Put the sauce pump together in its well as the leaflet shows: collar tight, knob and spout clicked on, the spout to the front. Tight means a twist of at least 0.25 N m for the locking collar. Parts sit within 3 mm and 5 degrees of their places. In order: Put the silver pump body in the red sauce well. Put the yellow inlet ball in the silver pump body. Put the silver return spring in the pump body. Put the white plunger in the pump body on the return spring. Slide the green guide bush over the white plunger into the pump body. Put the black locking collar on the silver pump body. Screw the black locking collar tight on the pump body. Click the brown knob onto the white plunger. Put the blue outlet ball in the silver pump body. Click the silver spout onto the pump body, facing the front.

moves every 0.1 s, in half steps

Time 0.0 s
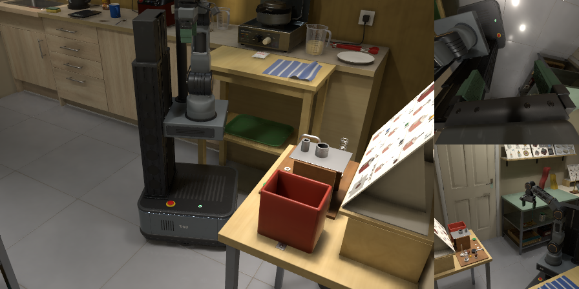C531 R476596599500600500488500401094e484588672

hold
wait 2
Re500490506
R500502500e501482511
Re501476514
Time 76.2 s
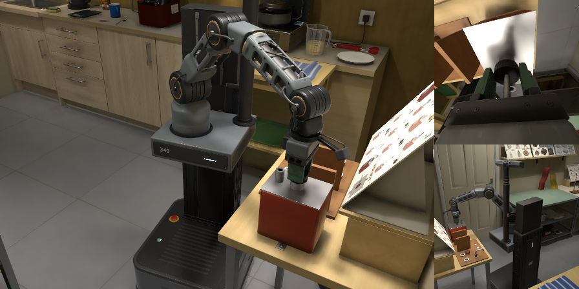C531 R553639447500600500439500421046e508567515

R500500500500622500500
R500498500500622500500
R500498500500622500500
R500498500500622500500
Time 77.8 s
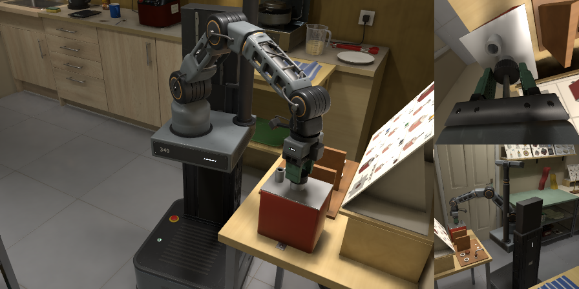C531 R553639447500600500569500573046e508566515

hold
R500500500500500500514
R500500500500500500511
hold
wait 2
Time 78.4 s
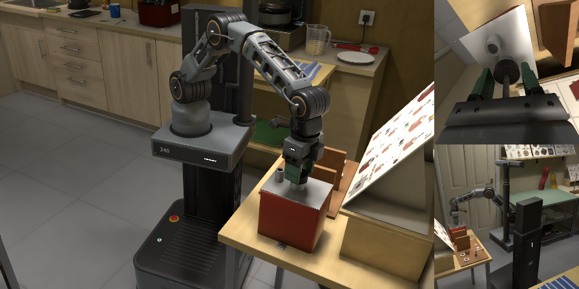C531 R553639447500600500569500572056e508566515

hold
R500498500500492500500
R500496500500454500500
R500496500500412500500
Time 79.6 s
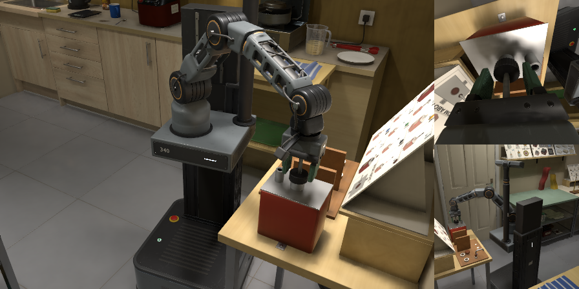C531 R553639447500600500415500552057e508566515

R498500499501386498500
R498500499500386500500
R500500500500388500500
R500500503500388500500
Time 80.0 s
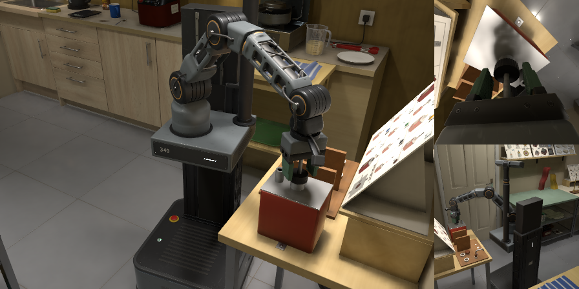C531 R553639447500600500407500462057e508566515

R500500500500386500500
R498500499500386500500
R500500500500386500500
R500500500500388500500
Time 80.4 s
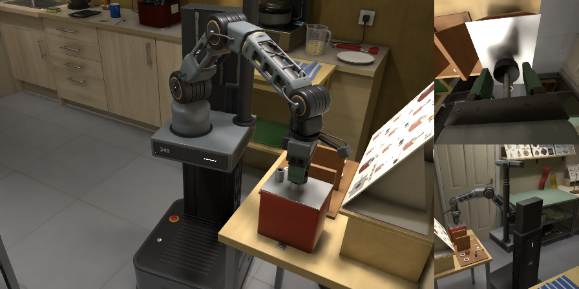C531 R553639447500600500457500410057e508566515

R500500500500388500500
R500500500500386500500
R500500500500386500500
R500500500500388500500
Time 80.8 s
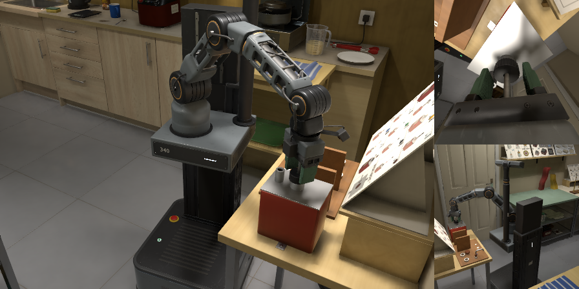C531 R553639447500600500547500412057e508567515

R500500500500388500500
R500498500498386499500
R500498500498386499500
R500498500500386500500
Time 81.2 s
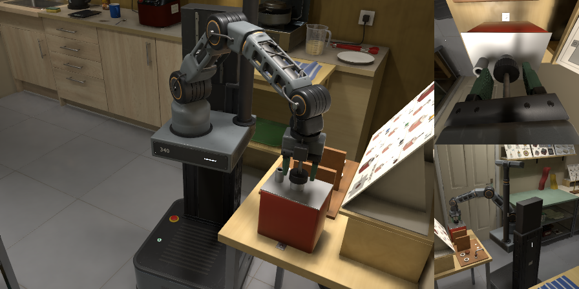C531 R553638447500600500597500475057e508566515

R500500500500388500500
R500500500500394500482
R499500502500432500500
hold
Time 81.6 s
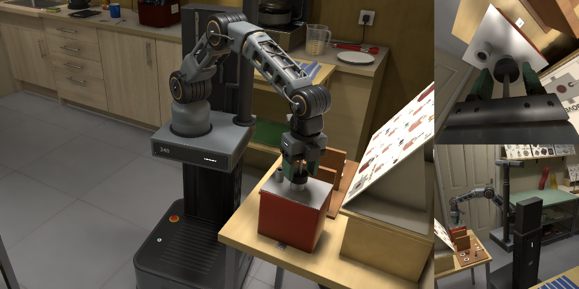C531 R553639447500600500594500535056e508567515

hold
hold
hold
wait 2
R500500500500550500490
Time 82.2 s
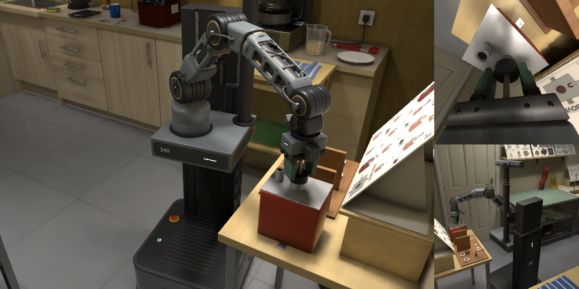C531 R553639447500600500594500535046e508567515

R500500500500600500500
R498500499500620500500
R498500499500620500500
R498500499500622500500
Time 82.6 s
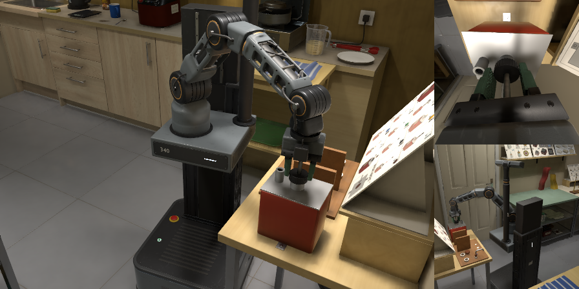C531 R553639447500600500591500458046e508567515

R500500500500622500500
R500500500500622500500
R500500500500622500500
R500500500500622500500
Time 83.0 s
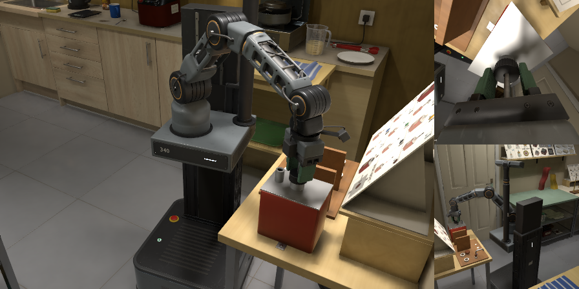C531 R553639447500600500523500403046e508566515

R500500500500622500500
R500500500500622500500
R500500500500622500500
R498500499500622500500
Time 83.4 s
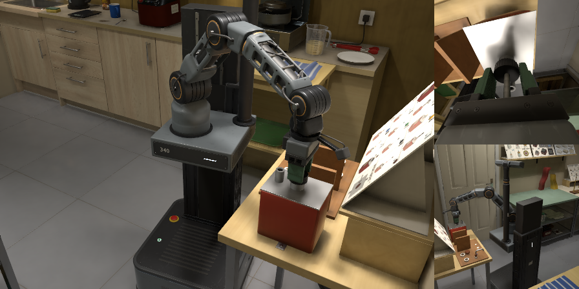C531 R553639447500600500439500421046e508566515

R497500500500622500500
R497500500500622500500
R500500500500624500500
R500500500500622500500
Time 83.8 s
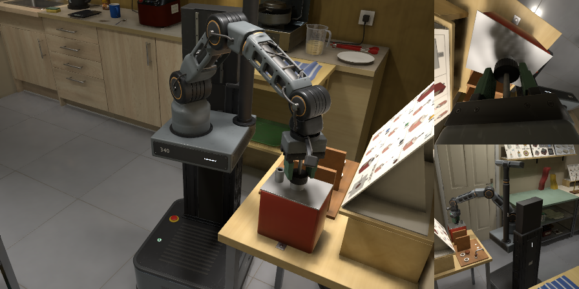C531 R553639447500600500400500499046e508566515

R500500500500622500500
R500500500500622500500
R500500500500622500500
R500500500500622500500
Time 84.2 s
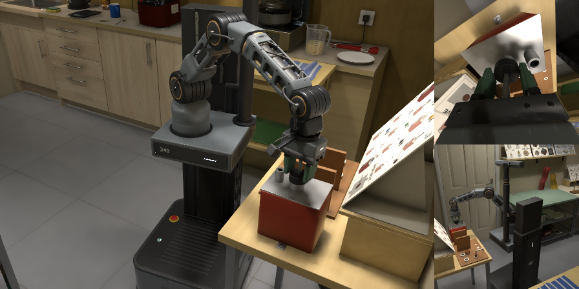C531 R553639447500600500428500570046e508567515

R500500500500622500500
R501500498500622500500
R501500498500622500500
R501500498500622500500
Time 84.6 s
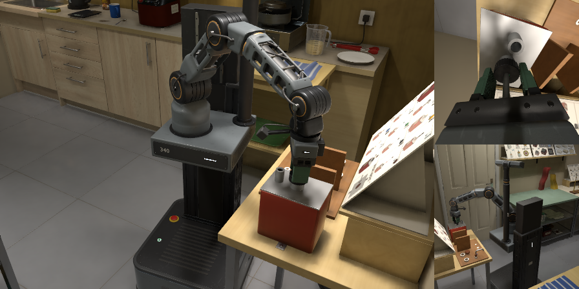C531 R553639447500600500510500600046e508567515

R501500498500614500500
R501500498498572499500
R501498498498528499500
hold
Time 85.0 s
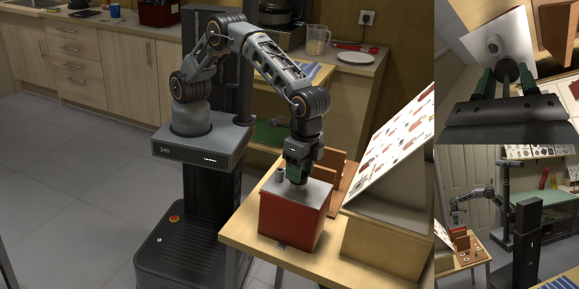C531 R553639447500600500569500573046e508567515

hold
R501498498500498500514
R501498498500498500510
hold
